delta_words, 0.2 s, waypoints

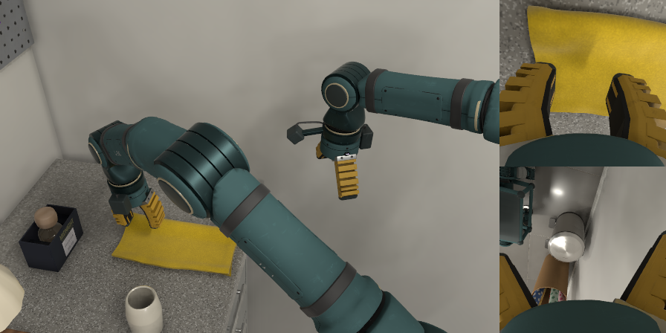R 164 615 752, 0 100 0, -21 0 98, 87. L -224 724 750, 12 99 5, 97 -10 -21, 45. Camera 782, 0 62 79, 100 0 0

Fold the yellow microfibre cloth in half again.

R right 0 cw 1 tipleft 1 L right 90 up 9 near 20 tipaway 1 tipleft 3 close 1
